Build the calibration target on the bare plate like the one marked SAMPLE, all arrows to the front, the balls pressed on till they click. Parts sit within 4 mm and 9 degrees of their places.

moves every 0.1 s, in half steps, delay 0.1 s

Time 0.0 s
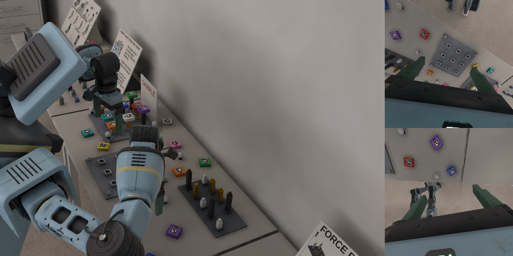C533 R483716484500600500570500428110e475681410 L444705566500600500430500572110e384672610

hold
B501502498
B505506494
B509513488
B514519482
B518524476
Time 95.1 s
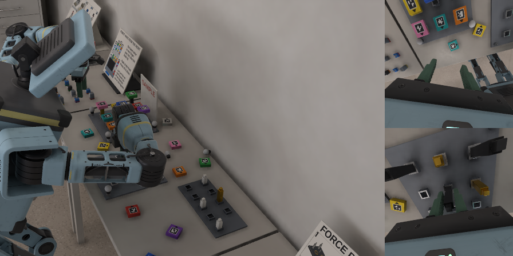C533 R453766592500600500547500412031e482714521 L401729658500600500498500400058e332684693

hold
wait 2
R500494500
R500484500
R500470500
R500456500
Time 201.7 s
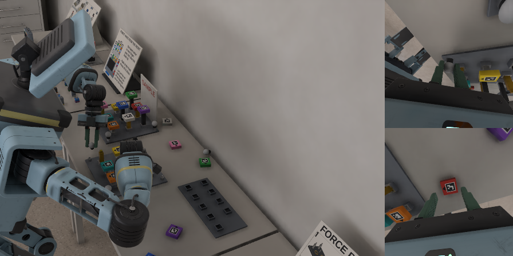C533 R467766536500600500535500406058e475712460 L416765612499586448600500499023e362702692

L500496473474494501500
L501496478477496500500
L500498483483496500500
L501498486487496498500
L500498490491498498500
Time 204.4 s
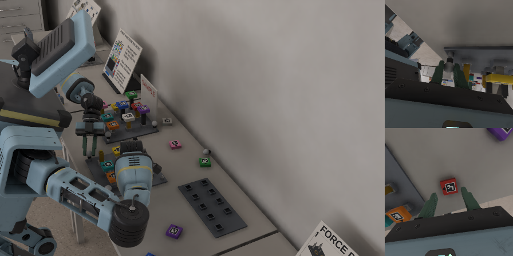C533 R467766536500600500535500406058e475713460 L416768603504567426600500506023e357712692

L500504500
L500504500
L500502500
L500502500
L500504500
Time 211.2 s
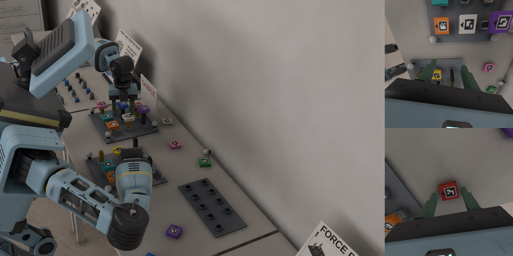C533 R467774536500600500535500406058e474715460 L446740638500600499597500523058e382680681

R498516499
hold
R500502500
R500500500500500500494
hold
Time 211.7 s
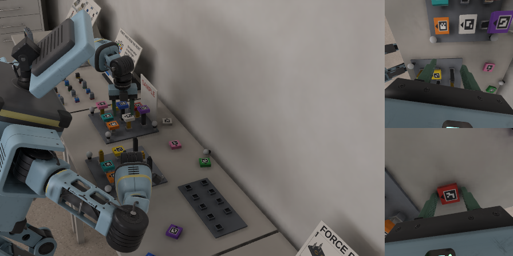C533 R467777536500600500535500406056e473717460 L446740638500600499597500523058e382680681

R500500500500500500494
hold
R500500500500500500494
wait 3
R500500500500500500494
hold
hold
R500492500
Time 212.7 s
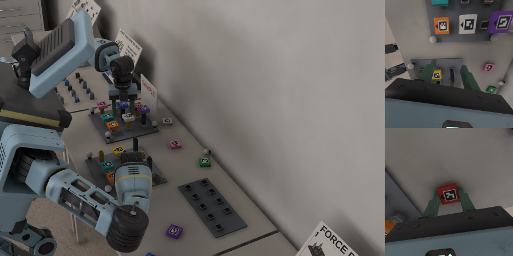C533 R467777536500600500535500406044e473717460 L446740638500600499597500523058e382680681

R500484500
R500468500
R500454500
R502442501
R500438503500498500500
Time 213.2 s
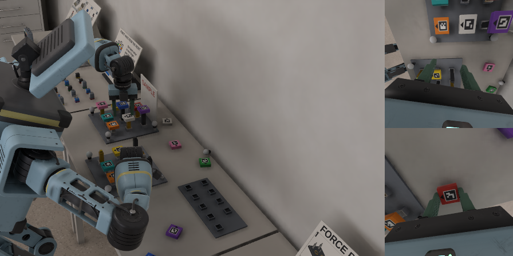C533 R467770536500600500535500406044e474715459 L446740638500600499597500523058e382680681

R503442512500490500500e514474515
R508450526500482500500e518478529 Le500492497
R511462536500472500500e523486540
R510470543500466500500e522492544
R510476543499464502500
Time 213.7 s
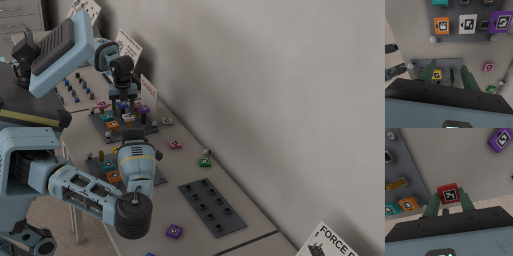C533 R469756541501600500547500412044e478709465 L446740638500600500597500523058e382679681

R512476544500464500500
R512478544500464500500
R511476546501464498500
R508478546501464498500
R508480546500464500500
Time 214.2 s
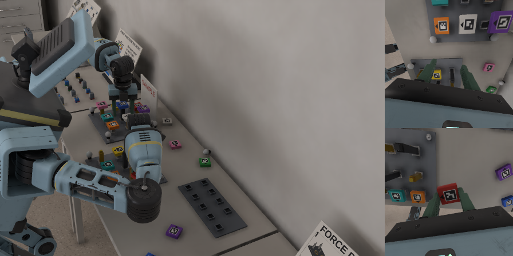C533 R472749553500600500575500433044e483708478 L446740638500600500597500523058e382678681

R507482548500464500500
R504484548500464500500
R501486548501464498500
R500488550501464498500e507486548
R500490550500464500500e505470546
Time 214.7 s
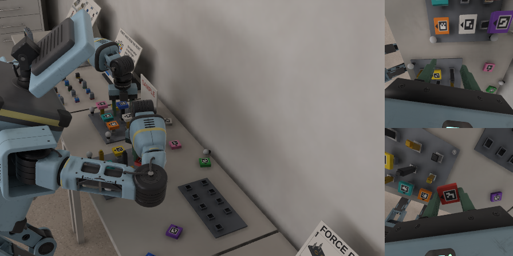C533 R473744567500600500593500463044e486706492 L446740638500600500597500523058e382678681

R500492550500464500500e504468545
R497492550500464500500
R494496551500464500500
R494494551501464498500
R493496550501464498500
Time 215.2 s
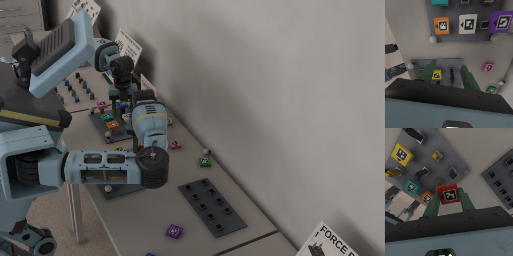C533 R472742581500600500600500497044e486700506 L446740638500600500597500523058e382679681

R492498551500464500500
R493500552500464500500
R494500548500466500500
R493498542502468501500
R495498536503474500500
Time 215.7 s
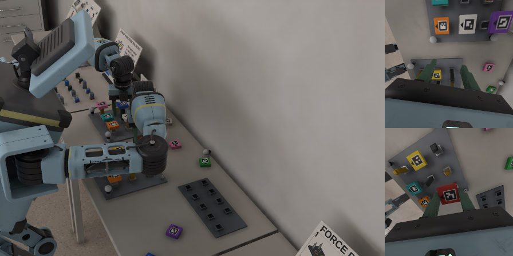C533 R470741596500600500594500534044e484700522 L446740638500600500597500523058e382679681

R497498528501480498500
R498498519500486500500
R499500512500492500500
hold
R499500502
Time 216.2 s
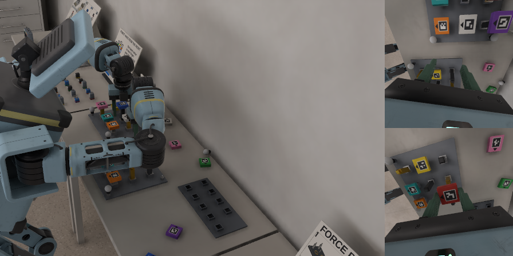C533 R470741601500600500588500547044e482700526 L446740638500600499597500523058e382679681

hold
hold
R500508500
R500518497
R498532496e501510496
R498544496499500502500e501516496
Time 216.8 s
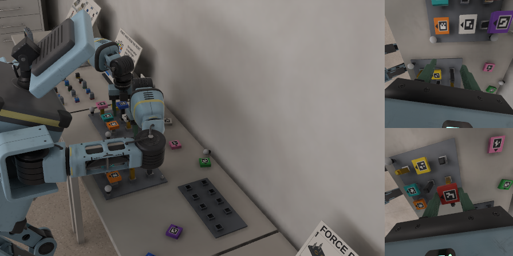C533 R469743602500600500588500547044e482701526 L446740638500600499597500523058e382679681

R500550497
R500552497
R498536499
R500522500
R500510500
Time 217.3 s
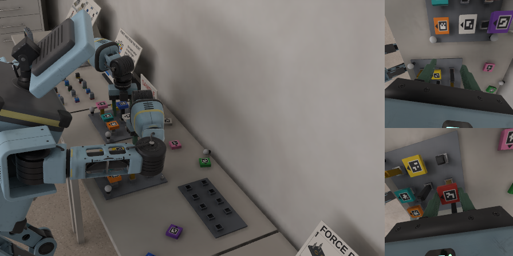C533 R469755601500600500588501547044e482707525 L446740638500600499597500523058e382679681

hold
hold
R500500500
R502502501500498500500
R503504502
R502506501
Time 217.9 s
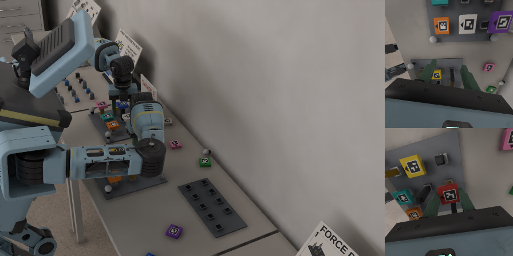C533 R469757601500600500588500548044e482707525 L446740638500600499597500523058e382679681

R500506500
R499504502
R500504503
R500506500
hold
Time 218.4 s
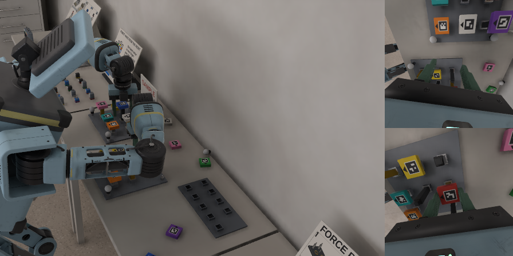C533 R469758601500600500588500548044e482708525 L446740638500600499597500523058e382679681

R500504500
R500504500
R500504500
R500504500
hold
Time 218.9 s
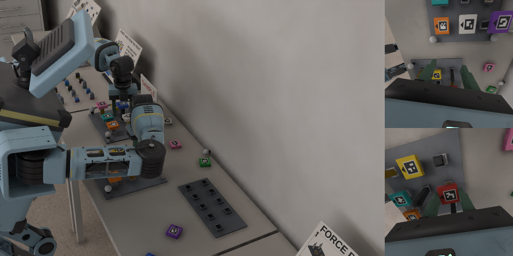C533 R469759601500600500588500548044e482709525 L446740638500600499597500523058e382679681

R500502500
R500502500
R500504500
hold
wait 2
R502502501500500500515
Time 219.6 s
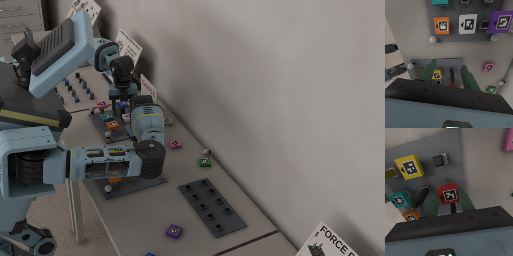C533 R469760601500600500588500548044e482709525 L446740638500600499597500523058e382679681

R502502501500500500511
R500502500
hold
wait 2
R500494500
R500484500
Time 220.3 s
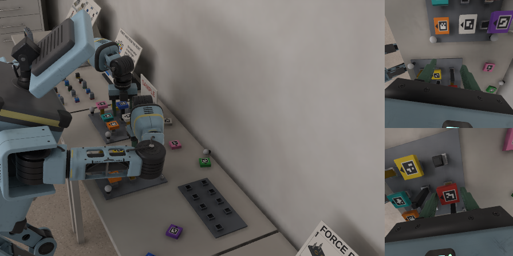C533 R469760601500600500588500548055e482709525 L446740638500600499597500523058e382679681

R500468500
R502456501
R508448503498496499500
R516448505497490498503
R526466505494480495500e496468515
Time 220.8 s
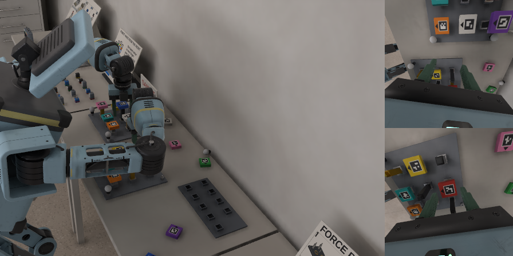C533 R470751601500600500587500549055e482705526 L446740638500600499597500523058e382679681

R531488506490472493494e494474521
R532500507489468492500
R534504508489466492496
R534502508490466490500
R534504508491466488500
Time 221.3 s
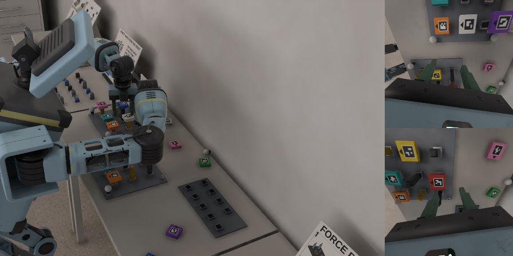C533 R478747603507599492572500570050e481699531 L446740638500600499597500523058e382679681

R534506508491466488500
R534504508494466488497
R533504510494466488507
R536504509494468488500
R536504509495468486500
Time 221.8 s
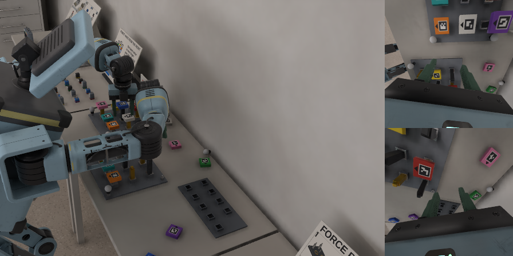C533 R489748606522597489542500591047e479697535 L446740638500600500597500523058e382679681

R534504511497466488497
R533504510497466488507
R534504511498466486507e502490494
R533502512498466486500
R533502512500468487500
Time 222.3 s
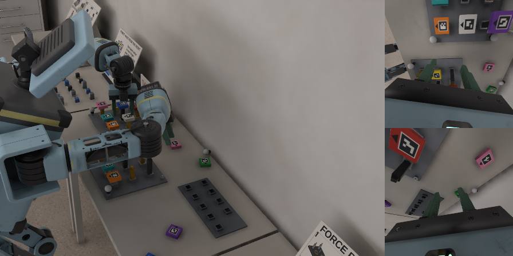C533 R497749609535593495515500599043e479696534 L446740638500600499597500523058e382679681

R533504512500468487500
R533502512501466486497
R535502514502466487500
R535502514502466487500
R531504516505466486500
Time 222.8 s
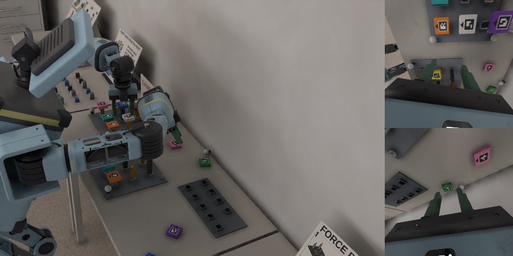C533 R507749612547588508483500598038e481695531 L446740638500600499597500523058e382679681

R529506514505466486497
R529508514504468488500
R529510514506468489500
R530514517507470490500
R531518518506476492500
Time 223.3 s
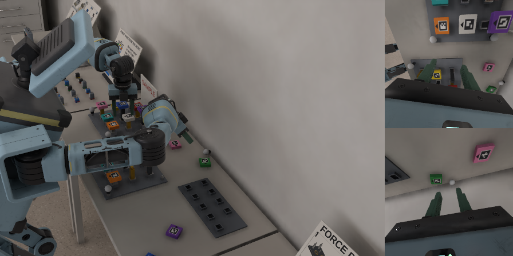C533 R515751616551581527453501588035e483698525 L446740638500600499597500523058e382679681

R536528519504486495500e497514508
R539540522501494498503e493520522
R536542522e490526530
R531546518
R528538519501502498496
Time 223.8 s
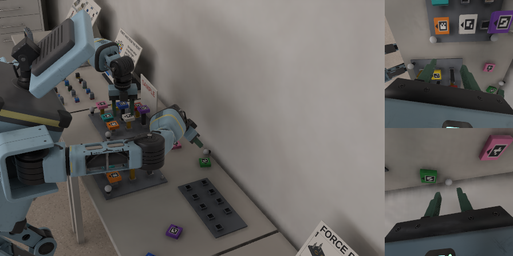C533 R525760622550579535442500582038e482704528 L446740638499600499597501523058e382679681

R522538517
R516526512
R510518507
R505508504 L500500500
hold
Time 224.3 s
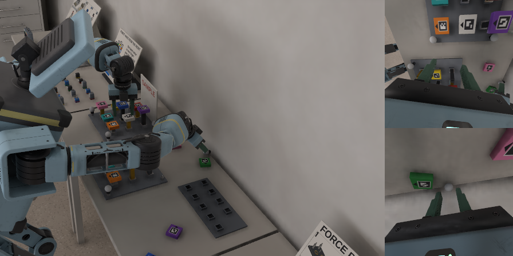C533 R530769626551579535443500582034e478710535 L446740638500600500597500523058e382679681

hold
R503506502
R508514506
R513526510502498501500
R516532512
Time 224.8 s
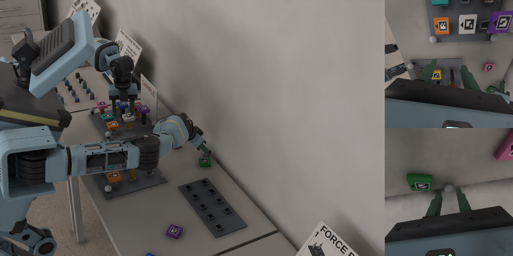C533 R532771627551578535443500582034e478711536 L446740638500600499597500523058e382679681

R516526509
R510516507500500500500
R505508504
hold
hold
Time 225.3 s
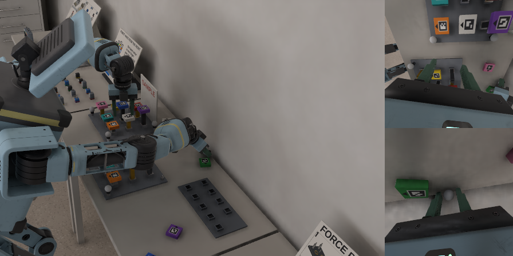C533 R534776629550579536442500582034e474715541 L446740638500600499597500523058e382679681

R503500500500500500497
hold
R500500500500500500497
R497500500500500500497
R500500500500500500497
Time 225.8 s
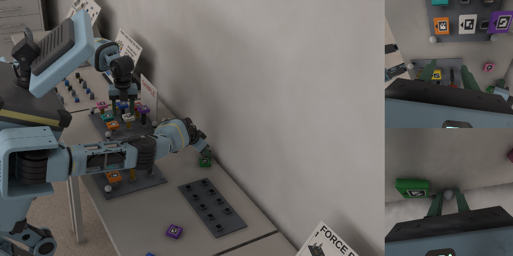C533 R535776629550579536442500582028e474715542 L446740638500600499597500523058e382679681

R500500500500500500497
R500500500500500500497
R500500500500500500497
hold
R500500500500500500497
R500500500500500500497
R500500500500500500497
R500500500500500500497
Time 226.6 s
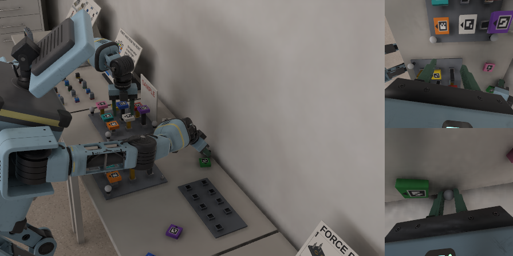C533 R535776629550579536442500582024e474715542 L446740638500600499597500523058e382679681

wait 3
R498496499
R494492498
R491486496
R485480494499502502500
R479478492498502503500
R476480489496502505500
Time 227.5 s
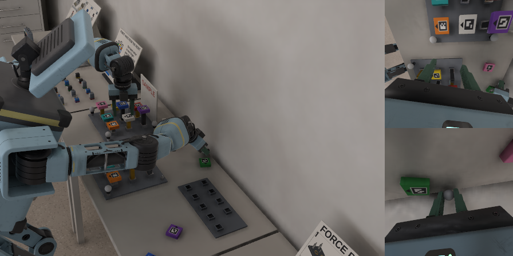C533 R532773628550579535443500582024e476713539 L446740638500600499597500523058e382679681

R471486486494504511500
R466492482490506517500
R462498477486508522500e502482501
R459498472484510525500e502482501
R463496470484514525500e500486503
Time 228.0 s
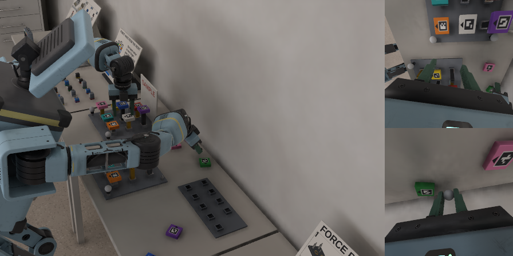C533 R523770623540588525448499585024e478707536 L446740638500600499597500523058e382679681

R467496468485520526500
R471496468488522526500
R474496465488524526500
R476496462490524527500
R475494464491524528500
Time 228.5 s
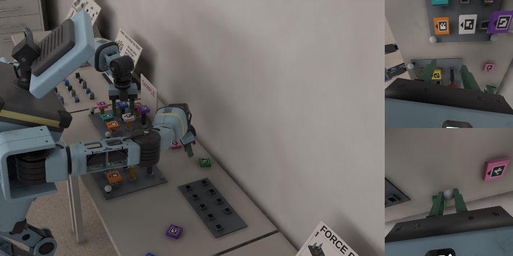C533 R515769614522597509463500593024e478706536 L446740638500600499597500523058e382679681

R475496464491524528500
R475496464492522527500
R476496462494522528500
R475496464496524529500
R474496465497524528500
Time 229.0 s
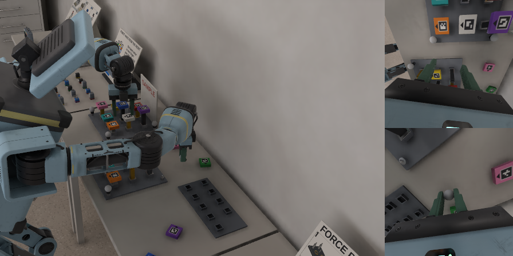C533 R507767603494600500487499599024e480708532 L446740638500600499597500523058e382679681

R474494465497522528500
R475494466498522529500e510504467
R474494468501522528500e510506463
R472494467502522527500
R471494466502520527500
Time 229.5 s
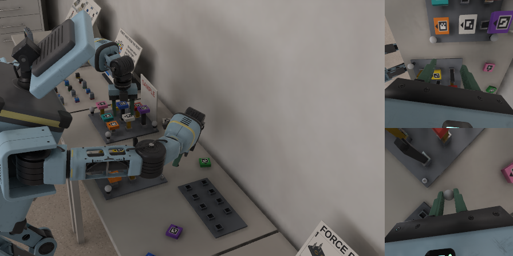C533 R501766595471596502507500600024e483709524 L446740638500600499597500523058e382679681

R471494466504516525500
R471492468505514524500
R473494472504512521500
R477496478504510518500
R480496483504510515500
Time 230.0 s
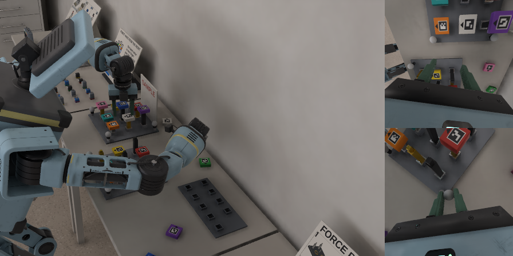C533 R493764586451587512523500597024e485714511 L446740638500600499597500523058e382679681

R485496486502508511500
R489496492502504507500
R494498495502502504500
R497502498
R498502499499500502500
